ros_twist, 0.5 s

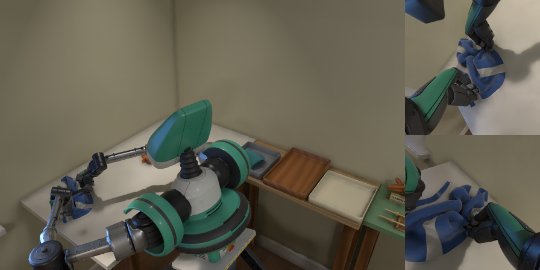R 651 65 16, 0 1 -100, 100 9 0, 0, tips 15 36 125, 21 50 126, 3 49 127, -12 47 122, -28 49 110. L 588 207 16, 0 0 -100, -93 38 0, 0, tips 15 -38 126, 22 -53 126, 4 -52 126, -13 -47 121, -28 -49 109. Base. Camera -534 752 1072, 52 -68 -51, -80 -60 0

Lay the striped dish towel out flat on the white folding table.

right_twist: {linear: {x: -0.022, y: -0.036, z: 0.072}, angular: {x: 0.00, y: 0.00, z: -0.18}}
right_gripper: {position: 0.000}
right_thumb: {thumb_x: 0.000, thumb_y: 0.000, thumb_z: 0.000}
right_index: {index_x: 0.000, index_y: 0.000, index_z: 0.000}
right_middle: {middle_x: 0.000, middle_y: 0.000, middle_z: 0.000}
right_ring: {ring_x: 0.000, ring_y: 0.000, ring_z: 0.000}
right_little: {little_x: 0.000, little_y: 0.000, little_z: 0.000}
left_twist: {linear: {x: -0.004, y: -0.002, z: 0.069}, angular: {x: 0.00, y: 0.01, z: 0.15}}
left_gripper: {position: 0.000}
left_thumb: {thumb_x: 0.000, thumb_y: 0.000, thumb_z: 0.000}
left_index: {index_x: 0.000, index_y: 0.000, index_z: 0.000}
left_middle: {middle_x: 0.000, middle_y: 0.000, middle_z: 0.000}
left_ring: {ring_x: 0.000, ring_y: 0.000, ring_z: 0.000}
left_little: {little_x: 0.000, little_y: 0.000, little_z: 0.000}
cmd_vel: {linear: {x: 0.000, y: 0.000}, angular: {z: 0.000}}
